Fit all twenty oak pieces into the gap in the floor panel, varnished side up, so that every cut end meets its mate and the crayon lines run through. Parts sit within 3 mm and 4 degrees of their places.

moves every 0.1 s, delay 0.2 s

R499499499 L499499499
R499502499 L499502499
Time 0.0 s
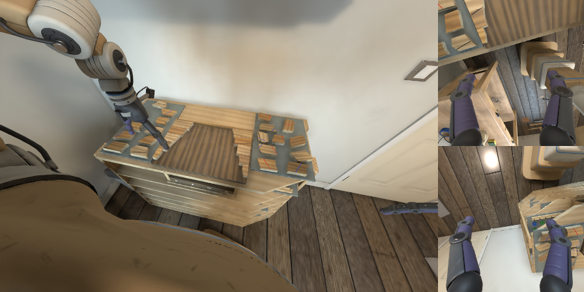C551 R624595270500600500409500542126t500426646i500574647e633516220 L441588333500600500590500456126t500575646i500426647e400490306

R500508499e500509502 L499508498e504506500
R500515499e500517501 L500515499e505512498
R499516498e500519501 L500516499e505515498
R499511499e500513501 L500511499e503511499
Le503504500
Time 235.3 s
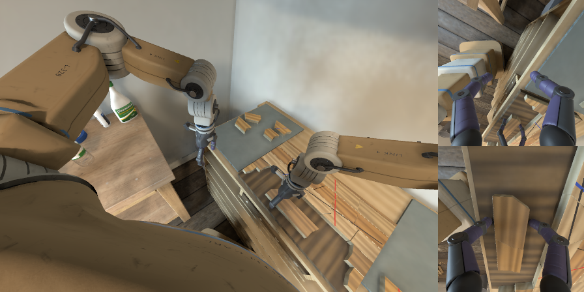C551 R559641301500600500582500557067t500457646i500541646e593541271 L489618336500600500544500590068t500543646i500458646e441524336

R504488498500501500500i500499500
R510484496500503501500i500497500
R521483492501507501500
R533485487502511501500
R544489483503515502500
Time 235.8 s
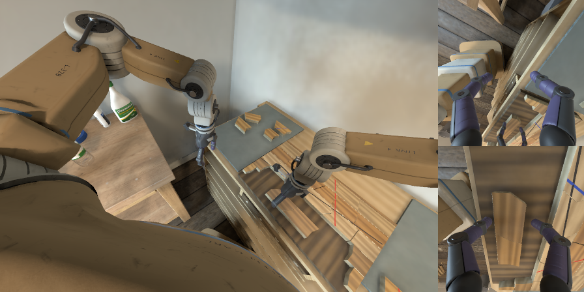C551 R561636300500600500583500556071t500457646i500544646e596538270 L489618336500600500544500590068t500543646i500458646e441524336

R553492479504518502500
R557495477504519502500
R559497477504520501500
R558498477504520500500
R557498478505520500500
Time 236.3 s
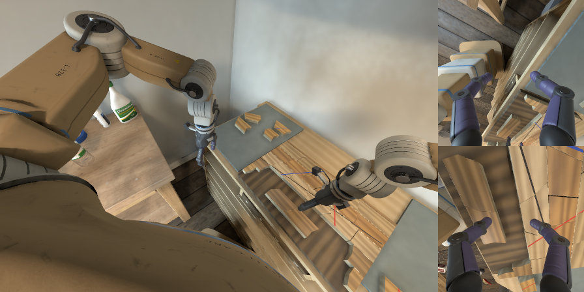C551 R585631292498600507596500530069t500457646i500542646e618534253 L489618336500600500544500590068t500543646i500458646e441524336

R556497478505519500500
R557497478505520500500e517499455
R556497479505520499500e513497458
R558497479505520498500
R557497480504519498500
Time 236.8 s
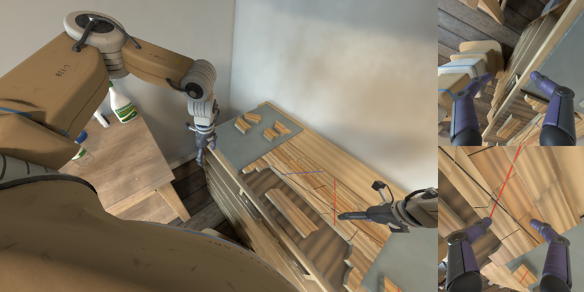C551 R613631282500599516600500496069t500457646i500542646e634534226 L489618336500600500544500590068t500543646i500458646e441524336

R558498480504519498500
R558498480504520497500
R557498480504520497500
R555497480504520497500
R555495480504520496500
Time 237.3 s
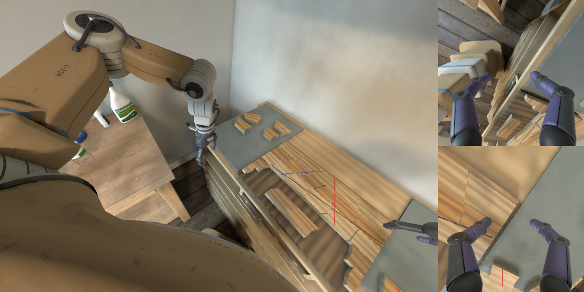C551 R649630271511597523590500457069t500457646i500542646e637535207 L489617336500600500544500590068t500543646i500458646e441524336

R556495479504520495500
R556497479504519495500
R555497478503520495500
R550497480502519496500
R544497483502516496500
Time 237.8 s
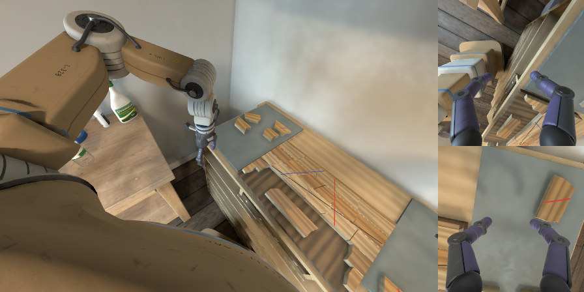C551 R681629260525594523568500427069t500457646i500542646e637537202 L488617336500600500544500590068t500543646i500458646e441524336

R535498488502512496500
R524500491501509497500
R511501496500505498500
R503501499500502498500
R499500499
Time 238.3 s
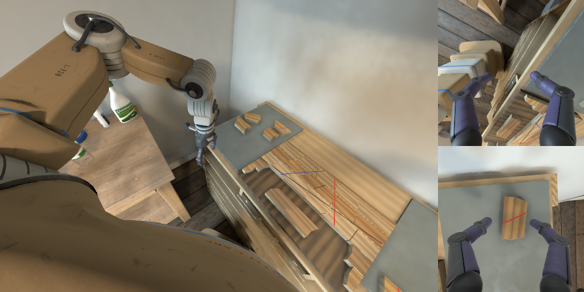C551 R704629251535592518546500411069t500457646i500542646e636541210 L488617336500600500544500590068t500543646i500458646e440524336

R497500499
hold
R498498500
hold
hold
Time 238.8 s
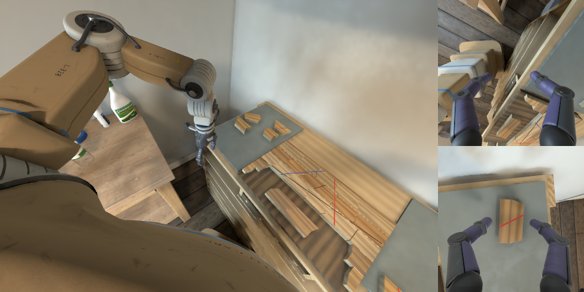C551 R705630251537591517544499410069t500457646i500542646e636542211 L488617336500600500544500590068t500543646i500458646e440524336

hold
hold
R496497499
R495497500
hold
hold
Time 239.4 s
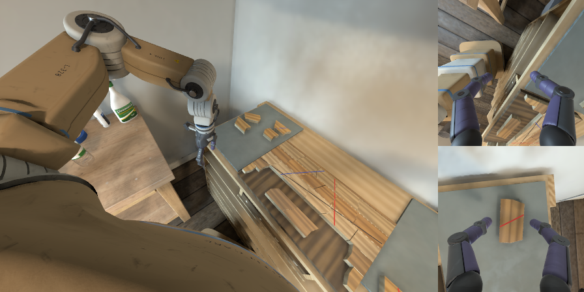C551 R705630251537591517544499410069t500457646i500542646e636542211 L488617336500600500544500590068t500543646i500458646e440524336

hold
R498502499
R498508498
R498514497500501500500
R498517497
R497516498
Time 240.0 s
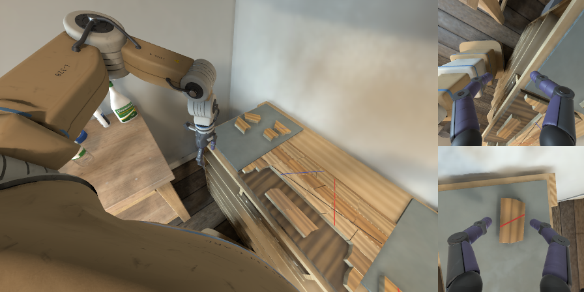C551 R704632251537591517544499410069t500457646i500542646e636543211 L488617336500600500544500590068t500543646i500458646e440524336

R498513498
R498509499
R498506499
hold
hold
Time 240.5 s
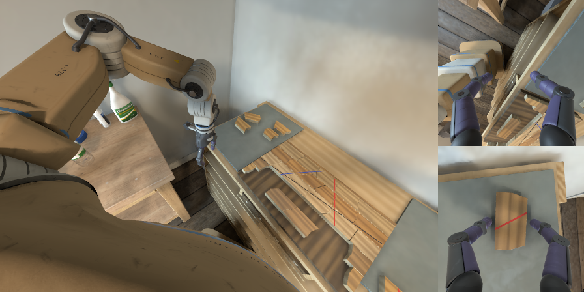C551 R704641250537591517543499410069t500457646i500542646e635549215 L488617336500600500544500590068t500543646i500458646e440524336

hold
hold
Rt500506500i500494500
Rt500512500i500488500
Rt500512500i500488500
Rt500501500i500497500
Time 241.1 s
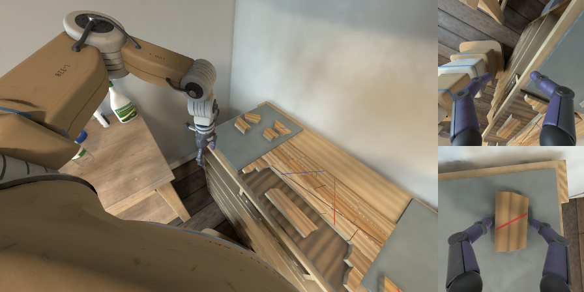C551 R705642251537591517543499410067t500458646i500542646e635550215 L488617336500600500544500590068t500543646i500458646e440524336

Rt500506499i500489498
Rt500514497i500478495
R497498499t500518496i500474493
hold
Rt500520495i500473492
R498494499
R497489499500501500500
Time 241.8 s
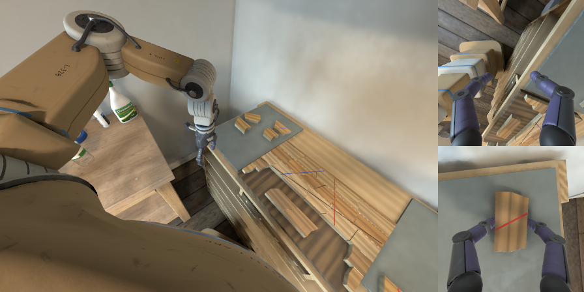C551 R704642250537591517543499410051t500466646i500534646e635550215 L488617336500600500544500590068t500543646i500458646e440524336

R496483498500504500500t500519495
R494479496500510500500
R490480492500519500500
R487483489500528500500e501488499
R481490487500536500500e500493507
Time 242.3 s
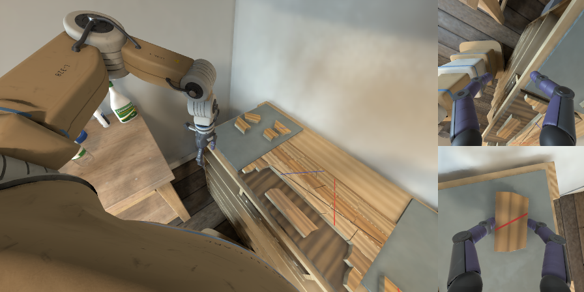C551 R704636250538591514537499407051t500466646i500534646e636546212 L488617336500600500544500590068t500543646i500458646e440524336

R476495485500541500500e499498514
R471497483500543500500e499502518
R467497484499544500500
R460497486499545501500
R454497487499545501500
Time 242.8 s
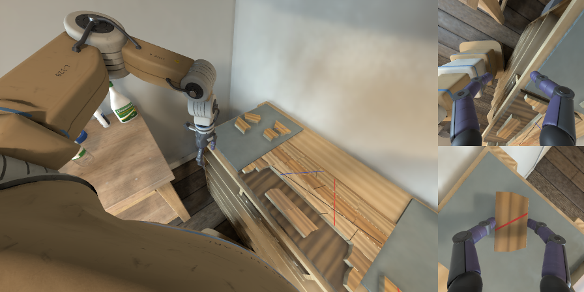C551 R692632241538591485463500407051t500466646i500534646e636542212 L488618336500600500544500590068t500543646i500458646e440524336

R450497489499544501500e496501523
R446497492499544501500e496494523
R445495497499544501500e495488522
R445494501499545501500e495486521
R445494506499545501500e495489517
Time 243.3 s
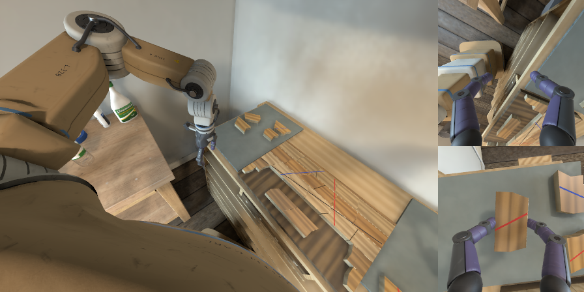C551 R667631235515591462407500464051t500466646i500534646e635542220 L488618336500600500544500590068t500543646i500458646e440524336

R443494510500545501500e498492508
R444495515500545501500e497493504
R445497520500546502500e500495503
R449497525500545502500e501498500
R452497528500545502500e502503494
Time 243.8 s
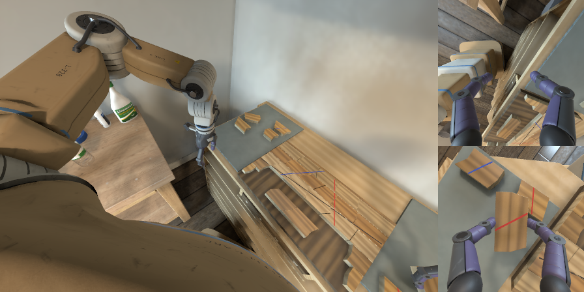C551 R638629240483592464410501544051t500466646i500534646e634535224 L489618336500600500544500590068t500543646i500458646e441524336

R455497530500545502500e503507489
R460496531501545501500e503507484
R464495534501545501500
R470495535501544502500
R475496536501546501500
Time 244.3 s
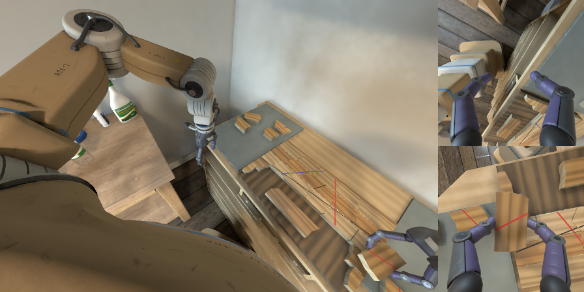C551 R614628256462592488472501596051t500466646i500534646e636536219 L489617336500600500544500590068t500543646i500458646e441524336

R481496536501545501500
R486497532501540501500
R490497526501534501500
R493497518501525501500
R495498510501515500500
